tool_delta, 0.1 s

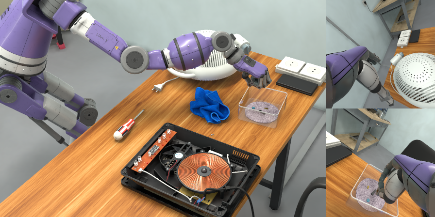R 294 1023 1378, 19 98 -3, 87 -18 -45, 0, tips 18 39 106, 19 52 108, 6 45 64, -11 42 57. L 78 815 1734, 0 100 0, -98 0 -19, 96, tips 15 12 123, 21 -106 124, 4 -106 125, -13 -107 122. Camera 1115, -2 62 78, 100 4 0

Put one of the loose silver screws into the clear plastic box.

R518527515498501498501t500503498i501496498m500500500r500500500 L500500500500500500500
